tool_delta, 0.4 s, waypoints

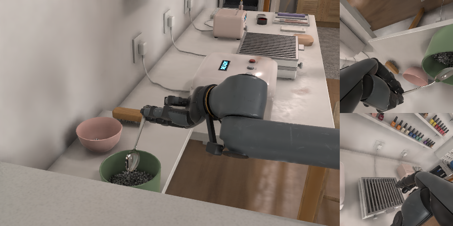R 475 184 1188, 0 100 0, -48 0 88, 96, tips 17 -13 122, 29 106 124, 6 107 125, -18 107 121. L -42 373 668, -97 6 25, -23 -64 -73, 0, tips 16 -39 123, 24 -52 125, 6 -54 124, -14 -43 56. Camera 516, 0 49 87, 100 0 0

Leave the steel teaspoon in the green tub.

R500500500 L537484505498502501500t503484494i499513494m500505497r500500500
